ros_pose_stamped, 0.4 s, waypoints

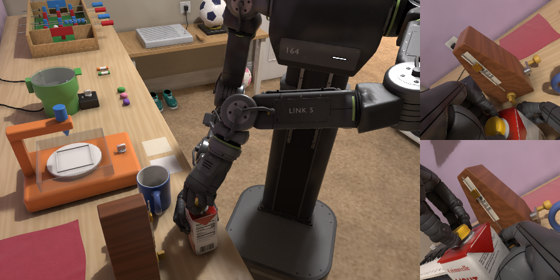R 548 -140 76, 69 69 -20, 71 -71 0, 49, tips 13 9 105, 17 71 105, 4 71 105, -11 71 102, -22 70 92. L 549 -140 136, 0 2 -100, -93 38 1, 18, tips 14 -24 104, 20 -55 105, 3 -54 105, -9 -34 53, -17 -33 48. Camera 971 45 644, -74 -29 -60, -38 93 1
right_pose: {position: {x: 0.5484, y: -0.1396, z: 0.0762}, orientation: {x: -0.717, y: -0.295, z: -0.584, w: 0.242}}
right_gripper: {position: 0.0493}
right_thumb: {thumb_x: 0.0133, thumb_y: 0.0088, thumb_z: 0.1047}
right_index: {index_x: 0.0172, index_y: 0.0707, index_z: 0.1052}
right_middle: {middle_x: 0.0036, middle_y: 0.0708, middle_z: 0.1053}
right_ring: {ring_x: -0.0107, ring_y: 0.0709, ring_z: 0.1024}
right_little: {little_x: -0.0224, little_y: 0.0701, little_z: 0.0918}
left_pose: {position: {x: 0.5494, y: -0.1401, z: 0.1363}, orientation: {x: -0.559, y: 0.829, z: 0.007, w: 0.003}}
left_gripper: {position: 0.0182}
left_thumb: {thumb_x: 0.0135, thumb_y: -0.0240, thumb_z: 0.1040}
left_index: {index_x: 0.0201, index_y: -0.0553, index_z: 0.1052}
left_middle: {middle_x: 0.0033, middle_y: -0.0542, middle_z: 0.1050}
left_ring: {ring_x: -0.0085, ring_y: -0.0337, ring_z: 0.0527}
left_little: {little_x: -0.0174, little_y: -0.0327, little_z: 0.0476}

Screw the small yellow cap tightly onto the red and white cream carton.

right_pose: {position: {x: 0.5485, y: -0.1393, z: 0.0762}, orientation: {x: -0.717, y: -0.294, z: -0.583, w: 0.243}}
right_gripper: {position: 0.0347}
right_thumb: {thumb_x: 0.0158, thumb_y: 0.0438, thumb_z: 0.0956}
right_index: {index_x: 0.0165, index_y: 0.0507, index_z: 0.1022}
right_middle: {middle_x: 0.0040, middle_y: 0.0586, middle_z: 0.1032}
right_ring: {ring_x: -0.0105, ring_y: 0.0678, ring_z: 0.1022}
right_little: {little_x: -0.0221, little_y: 0.0689, little_z: 0.0919}
left_pose: {position: {x: 0.5490, y: -0.1396, z: 0.1363}, orientation: {x: -0.178, y: 0.984, z: 0.004, w: -0.001}}
left_gripper: {position: 0.0034}
left_thumb: {thumb_x: 0.0160, thumb_y: -0.0533, thumb_z: 0.0906}
left_index: {index_x: 0.0178, index_y: -0.0390, index_z: 0.0994}
left_middle: {middle_x: 0.0040, middle_y: -0.0383, middle_z: 0.0975}
left_ring: {ring_x: -0.0085, ring_y: -0.0337, ring_z: 0.0499}
left_little: {little_x: -0.0174, little_y: -0.0327, little_z: 0.0456}
